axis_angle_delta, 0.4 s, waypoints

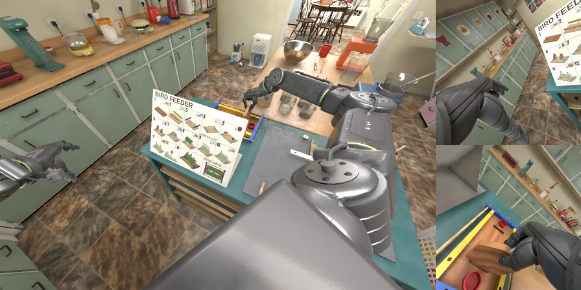R 518 -514 139, 2 0 -100, 93 38 2, 7, tips 12 26 105, 20 45 106, 5 47 106, -9 36 47, -18 35 43. L 532 171 236, 25 -6 -97, -93 25 -26, 81, tips 13 10 103, 18 -89 104, 3 -90 105, -11 -90 102, -24 -88 86. Base. Head -35 52. Camera 115 -44 599, 50 -35 -79, -57 -82 0

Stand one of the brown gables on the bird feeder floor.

right position: 0.0 0.1 -0.1; gripper: 0.0; thumb: 0.3 1.9 -0.7; index: -0.3 -1.2 -0.5; middle: -0.1 -0.8 -0.4; ring: 0.0 -0.1 0.0; little: 0.0 0.0 0.0
left position: 0.0 0.0 0.0; rotation: -0.92 0.40 0.01 0.3
base: 0.0 0.0 0.0
